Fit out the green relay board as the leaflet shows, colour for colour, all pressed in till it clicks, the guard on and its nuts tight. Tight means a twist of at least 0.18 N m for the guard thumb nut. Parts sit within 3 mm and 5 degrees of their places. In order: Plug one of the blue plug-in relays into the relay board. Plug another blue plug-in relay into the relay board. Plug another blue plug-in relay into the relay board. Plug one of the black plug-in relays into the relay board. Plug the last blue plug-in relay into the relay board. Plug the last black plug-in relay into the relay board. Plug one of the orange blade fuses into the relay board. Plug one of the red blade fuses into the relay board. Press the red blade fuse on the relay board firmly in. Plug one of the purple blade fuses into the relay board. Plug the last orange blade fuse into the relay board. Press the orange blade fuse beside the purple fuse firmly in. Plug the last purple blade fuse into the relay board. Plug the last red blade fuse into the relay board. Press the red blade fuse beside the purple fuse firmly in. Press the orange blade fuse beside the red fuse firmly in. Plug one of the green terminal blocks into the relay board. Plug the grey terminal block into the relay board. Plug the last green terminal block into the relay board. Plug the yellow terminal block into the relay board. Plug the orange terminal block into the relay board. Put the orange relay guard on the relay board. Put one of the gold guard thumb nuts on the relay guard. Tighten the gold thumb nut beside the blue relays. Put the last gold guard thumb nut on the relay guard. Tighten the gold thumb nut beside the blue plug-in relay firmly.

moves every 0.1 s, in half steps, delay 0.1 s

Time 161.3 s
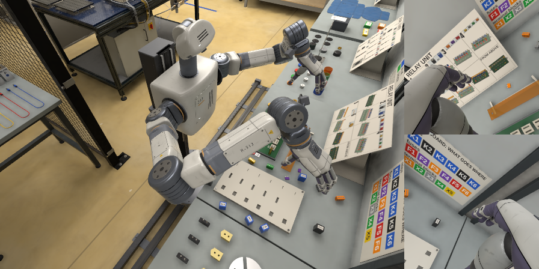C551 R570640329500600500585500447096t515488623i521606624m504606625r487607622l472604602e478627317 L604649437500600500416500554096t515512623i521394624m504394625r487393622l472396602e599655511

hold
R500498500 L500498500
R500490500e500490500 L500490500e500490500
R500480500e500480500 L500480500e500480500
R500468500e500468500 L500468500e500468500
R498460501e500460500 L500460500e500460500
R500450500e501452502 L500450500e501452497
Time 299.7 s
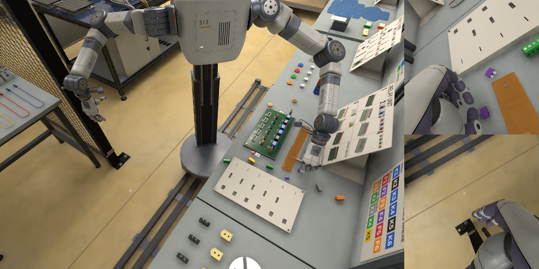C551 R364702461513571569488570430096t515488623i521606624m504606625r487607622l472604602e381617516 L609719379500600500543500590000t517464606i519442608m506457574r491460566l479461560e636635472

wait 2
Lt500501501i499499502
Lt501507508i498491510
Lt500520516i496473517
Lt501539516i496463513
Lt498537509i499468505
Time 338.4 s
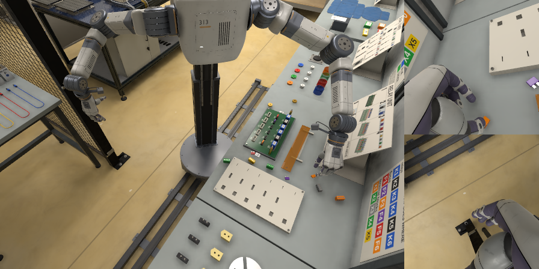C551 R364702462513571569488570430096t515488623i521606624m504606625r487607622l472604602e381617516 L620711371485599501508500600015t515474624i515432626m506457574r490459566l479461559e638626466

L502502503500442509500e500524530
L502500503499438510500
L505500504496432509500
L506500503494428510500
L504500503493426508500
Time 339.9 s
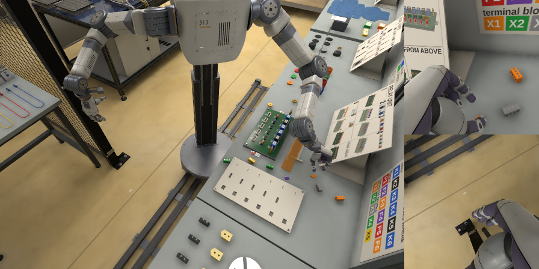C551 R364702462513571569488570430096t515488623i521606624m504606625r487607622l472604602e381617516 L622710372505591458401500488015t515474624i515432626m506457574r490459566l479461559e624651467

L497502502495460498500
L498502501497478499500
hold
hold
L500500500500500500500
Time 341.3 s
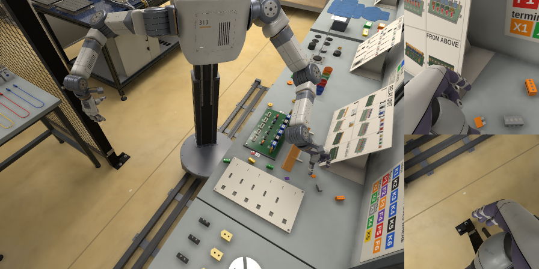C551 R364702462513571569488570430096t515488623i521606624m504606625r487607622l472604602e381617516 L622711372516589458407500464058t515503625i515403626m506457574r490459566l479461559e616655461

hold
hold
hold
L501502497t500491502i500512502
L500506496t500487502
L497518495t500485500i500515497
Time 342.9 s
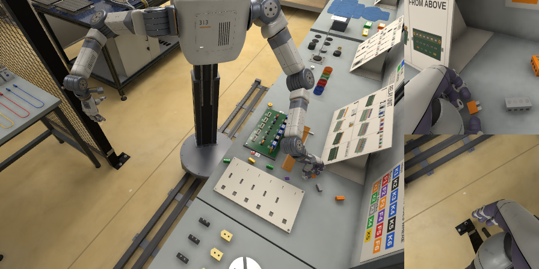C551 R364702461513571569488570430096t515488623i521606624m504606625r487607622l472604602e381617516 L622728372516589458407500464018t516477606i517432608m506457574r490459566l479461559e610660459

Lt500501500i500501500
Lt500498500i500503499m500500498r500500499l500500499
Lm500500497r500500497l500500497
Lm500500497
Lt500490501i500504501m500500502r500500502l500500502
Lt500489500l500500503
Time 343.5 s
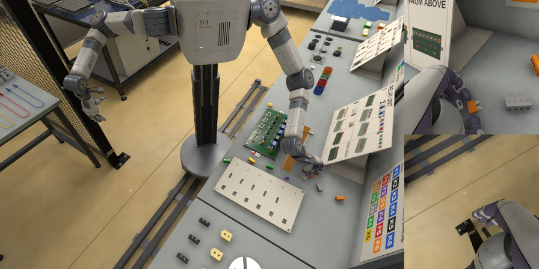C551 R364702462513571569488570430096t515488623i521606624m504606625r487607622l472604602e381617516 L622728372516589457407500464014t517475606i518435607m506457571r490459563l479461557e609660459

Lt500491500i500504501
Lt500502500
Lt500504499i501503498r500500499l500500499
Lt500501498i501505497m500500497r500500497l501500497
Li501503498
Lt500497499m500500497r500500497l501499497
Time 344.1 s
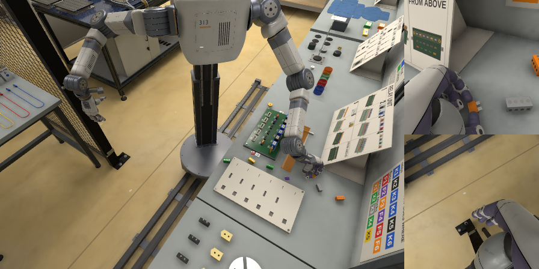C551 R364702462513571569488570430096t515488623i521606624m504606625r487607622l472604602e381617516 L622729372516589458407500464007t518470606i518439607m507457573r490459565l479461559e610660459

L500498500i500503499m500500497r500500497
L500496500t500499500i500502500m500500497l500500498
L502494499m500500497r499499498l500499498
hold
L500492500
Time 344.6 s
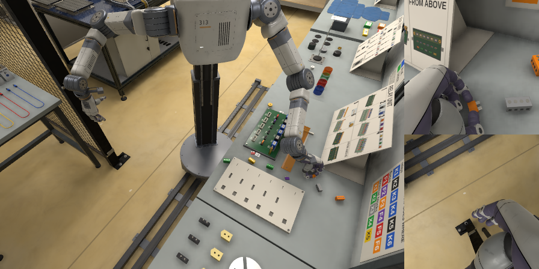C551 R364702461513571569488570430096t515488623i521606624m504606625r487607622l472604602e381617516 L622728372516589458407500464006t518469606i518439608m507457568r490459561l479460555e610660459

L500490500
L500486500
L500486500
L500484500
L502484499
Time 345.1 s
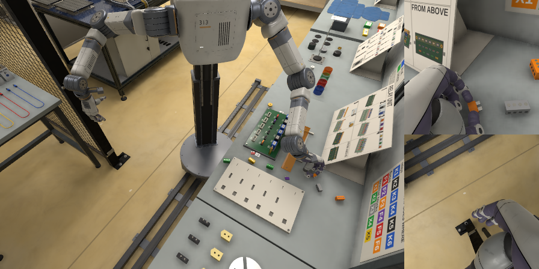C551 R364702462513571569488570430096t515488623i521606624m504606625r487607622l472604602e381617516 L622725372516589458407500464006t518469606i518439608m507457567r490459560l479459554e611659459

L502486499
L500488500
L500492500
hold
L500500500
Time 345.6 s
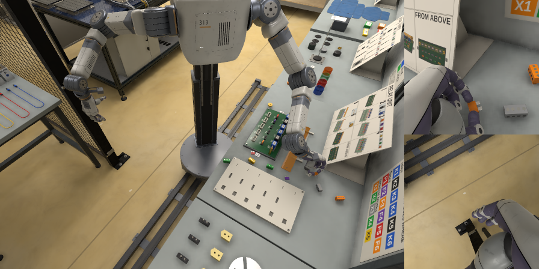C551 R364702462513571569488570430096t515488623i521606624m504606625r487607622l472604602e381617516 L622722372516589458407500464006t518469606i518439608m507457567r490459560l479459554e612659460

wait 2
L497494504503504501500t500498499i501504499
L495482507505508502500m500499499r500500499
L494458517511520503500t500497498i501505498r500499498l500500499e538476520
L490434531518532504500m500499498e558462530
L483422544528544505500t500496498i500506497r500499498l500500499e569450537
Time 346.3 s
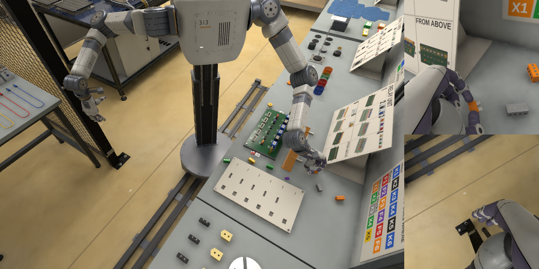C551 R364702461513571569488570430096t515488623i521606624m504606625r487607622l472604602e381617516 L621719373513591460405500470006t518469606i519439608m507456566r490458559l479459554e615657462

L476426552534554504500t500495498i501507497m500500498l500499499
L474446556538560502500m500500498r500499498l500499498
L471470555540562498500t500493497i501508496
L469488556540562494500t500492496i501509495
L469496556538562490500i502510495
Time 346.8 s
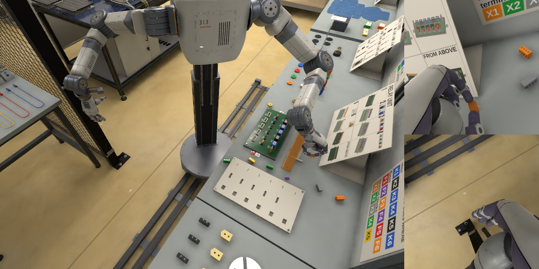C551 R364702462513571569488570430096t515488623i521606624m504606625r487607622l472604602e381617516 L615704386499599484401501514006t518469607i518439608m507455563r490457556l478458551e630645471

L469500556536560487500t500494497i501507497
L468500557534560483500t500496498i501505498e519474510
L468500557531562478500
L468500557529562475500m500500501l501500501
L467502560527560474500r500500501
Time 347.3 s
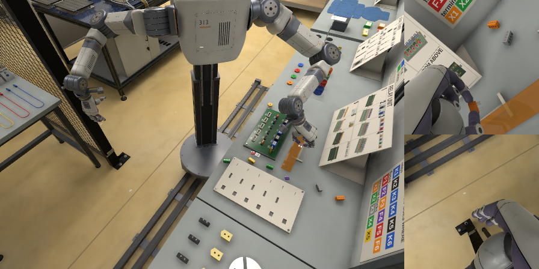C551 R364702462513571569488570430096t515488623i521606624m504606625r487607622l472604602e381617516 L608703402512599513422501562006t518469607i518439609m507455563r490457556l478458551e635639474

L463502562525560470500
L464504563521560468500
L465504565517560465500
L464506566513562465500
L465506565509560463500e503500514
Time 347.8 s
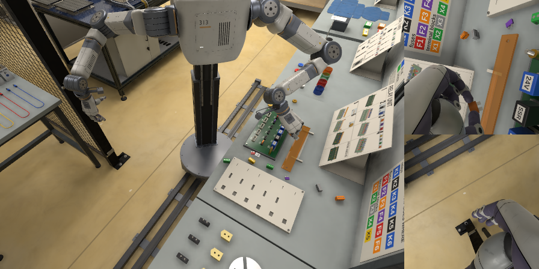C551 R364702462513571569488570430096t515488623i521606624m504606625r487607622l472604602e381617516 L601704417545588516464501593006t518469607i518439609m507455564r490457557l478458552e636638478

L466506567505560463500
L469506568502560462500
L468516570497560463500i501506497
L469526568494558464500t500495497r500500499
L472542561491554468500t500494497i501507496m500500499l500500499
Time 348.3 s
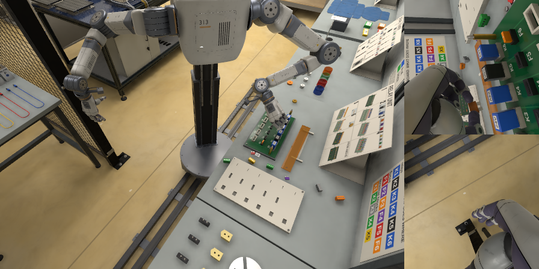C551 R364702461513571569488570430096t515488623i521606624m504606625r487607622l472604602e381617516 L594704432573568488515501599006t518469607i518439609m507455564r490457557l478458552e637639483

L476550552490546474500t500493496i501508495e489522513
L485552534492532482500t501492496i502509495
L492544518494518490500t500495497i501506497r500500499
L497532506498508497500t500496497
L499518503t500496498i501505498
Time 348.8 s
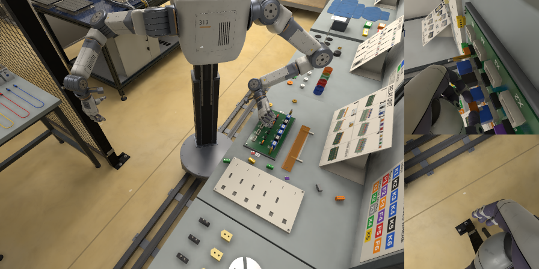C551 R364702462513571569488570430096t515488623i521606624m504606625r487607622l472604602e381617516 L589715442576551459547501588006t518469607i518439608m507455563r490457556l478458551e634644487

Lm500500501r500500501l500500501
hold
hold
L500502500
L498504501
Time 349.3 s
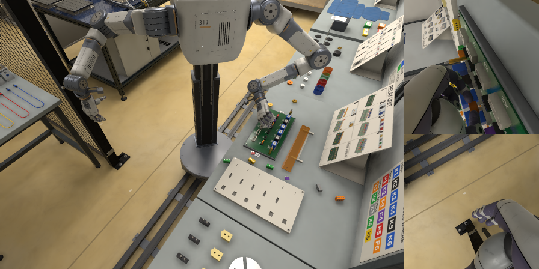C551 R364702462513571569488570430096t515488623i521606624m504606625r487607622l472604602e381617516 L589717443575550458548501587006t518469607i519439609m507455564r490457557l478458552e633645487

L498506501
L500508500
L500508500
L500506500
Li500506497
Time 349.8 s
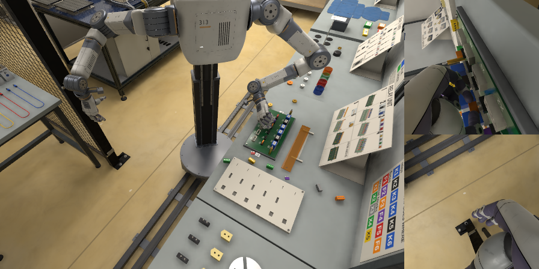C551 R364702462513571569488570430096t515488623i521606624m504606625r487607622l472604602e381617516 L589718443575550458548501587006t518469607i519439609m507455564r490457557l478458552e633646487

Lt501495497
Li501507496m500500499r500500499l501500499
Lt502493496i502508496
Li502509495
Lt502487493i503514492
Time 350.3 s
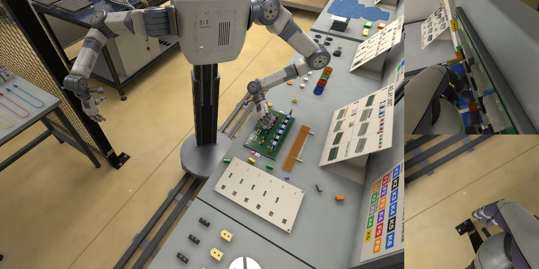C551 R364702462513571569488570430096t515488623i521606624m504606625r487607622l472604602e381617516 L589719443575550458548501587006t517469607i518439608m507455563r490457556l478458551e633646487

L500504500t502481489i503518488
L501508502t502481489i501519488
L501512502t503480489i499519487
L502512499i502520487
L502514499
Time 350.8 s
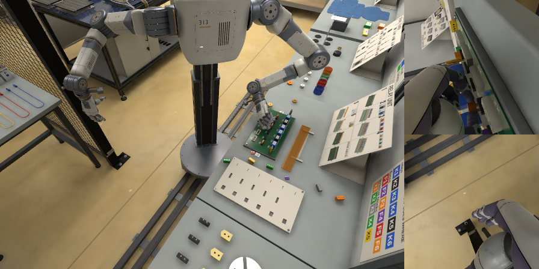C551 R364702462513571569488570430096t515488623i521606624m504606625r487607622l472604602e381617516 L588719443575550458548501587006t516468607i520439609m507455563r490457556l479458551e632647487

L503514501502500499500
L503512501
L503510501t506480488i504519488
hold
L504508500
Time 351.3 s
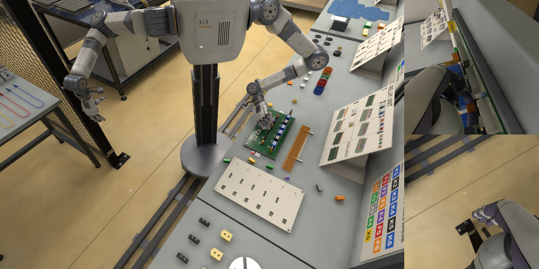C551 R364702462513571569488570430096t515488623i521606624m504606625r487607622l472604602e381617516 L588721443576550458548501588006t515469608i518440608m507455563r490457556l479458551e632647486

L503504501
L503502501
hold
hold
hold
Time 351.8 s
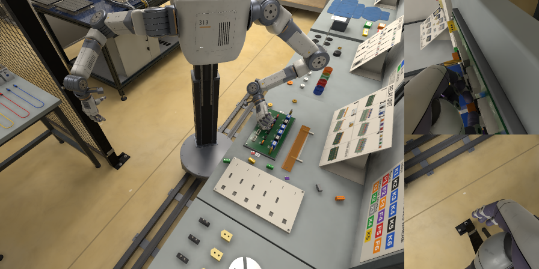C551 R364702461513571569488570430096t515488623i521606624m504606625r487607622l472604602e381617516 L588720443575551458549501587006t517469608i519440608m507455563r490457556l479458551e632647487

Lt503489495i502510495
Lt499500500i500501500
Lt500502500i500498500
Lt500505500i499495500
Lt500506501i499493500m500501503r500501502l500501501
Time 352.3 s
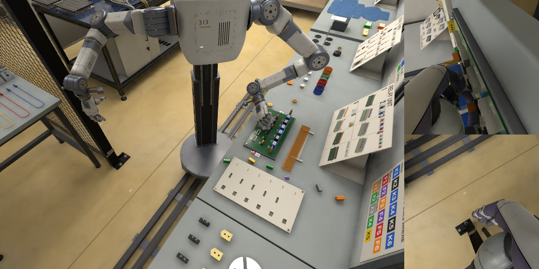C551 R364702462513571569488570430096t515488623i521606624m504606625r487607622l472604602e381617516 L589720443575550458549501587007t516469608i519440608m507455563r490457556l479458551e632647487

Lt500504499i498492500m500501506r500502504l501503503
Lt501500499m500501507r500501503l500502505
Li500499500m500500506r500501506l500501503
L502498499i500502500m500500505r500501505l500500502
L502494499r500501505l500500502
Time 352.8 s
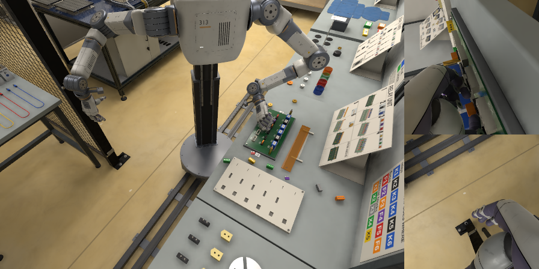C551 R364702461513571569488570430096t515488623i521606624m504606625r487607622l472604602e381617516 L589721443575550458548500587015t517474607i517431608m507457571r490459561l478461555e632647487

L505486497
L509478495l500500502
L509476495
L507482496t499499500l501500502
L503490498
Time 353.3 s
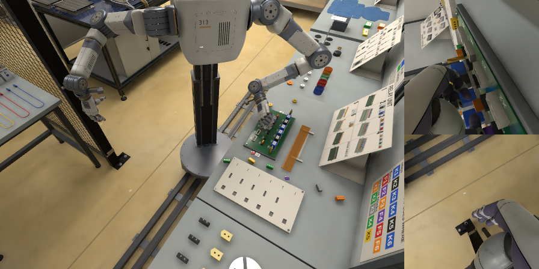C551 R364702462513571569488570430096t515488623i521606624m504606625r487607622l472604602e381617516 L590717442575550458548500588013t518473607i517433608m507457574r490460566l478461558e634644487

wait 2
L500500500
hold
Lt501495500i501505500
hold
L499500503501498497500i501505500
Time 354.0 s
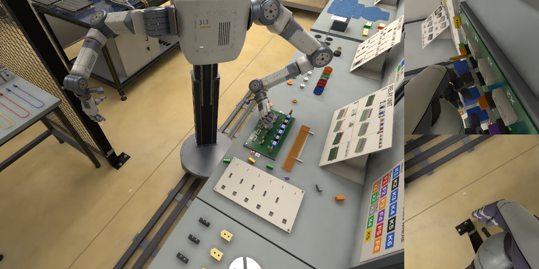C551 R364702462513571569488570430096t515488623i521606624m504606625r487607622l472604602e381617516 L590716442575550458548500587009t517470607i518436608m507457574r490460566l479461559e634643488

Li500505500
Li500505500
Lt500498500i501505500
Lt500497500i501505500
Lt500496500i501505500
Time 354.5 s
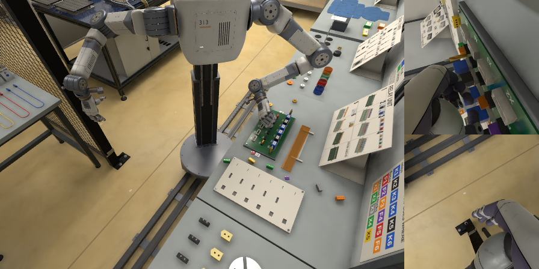C551 R364702462513571569488570430096t515488623i521606624m504606625r487607622l472604602e381617516 L590716442576550459548500588001t518466607i519444608m507457574r490460566l479461559e634644487

Li500505500
Lt500497500
Lt500497500
L501502502t500496499
L502506503t500495499
L502510503t500497498i501503498
